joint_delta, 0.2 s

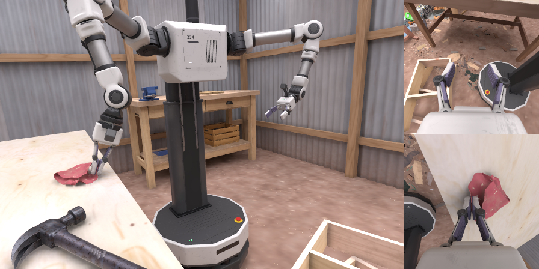R joints 115 44 108 68 38 73, 406 -548 800, -4 -39 -92, -8 -92 39, 2. L joints 105 51 119 58 -44 -11, 339 253 852, 15 -89 -43, -99 -17 0, 70. Torso joints 702. Camera 1146 -615 1035, -84 49 -22, 51 86 -6

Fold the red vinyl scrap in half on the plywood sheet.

R541582488576455352498
